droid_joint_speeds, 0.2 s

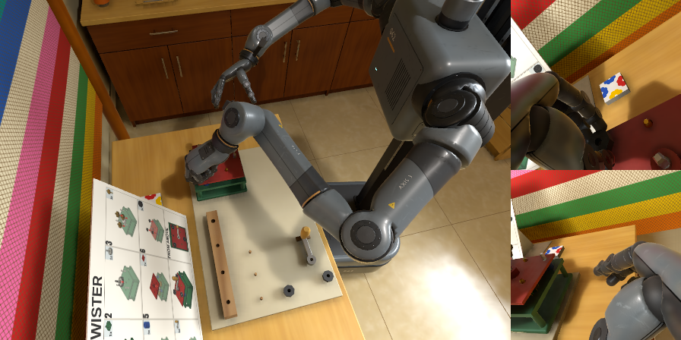R joints 20 71 -41 104 -65 23 -169, 526 -115 116, -9 80 -60, 100 9 -3, 96, tips 17 -13 122, 29 106 123, 6 107 125, -18 107 121. L joints 46 52 -53 112 30 -88 82, 610 162 122, 1 0 -100, -94 -34 -1, 18, tips 18 -29 123, 25 -65 125, 6 -61 124, -14 -42 56. Torso joints 630. Base. Camera 508 615 827, -4 -55 -84, -100 4 2

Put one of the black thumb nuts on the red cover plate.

[0.00, 0.00, 0.00, 0.00, 0.00, 0.00, 0.00, 0.00, 0.000, 0.000, 0.000, 0.000, 0.000, 0.000, 0.000, 0.000, 0.000, 0.000, 0.000, 0.000, -0.01, 0.00, -0.01, 0.00, -0.02, 0.01, 0.01, 0.97, 0.000, 0.000, 0.000, 0.000, 0.000, 0.000, 0.000, 0.000, 0.000, 0.000, 0.000, 0.000, 0.000, 0.000, 0.000, 0.00]
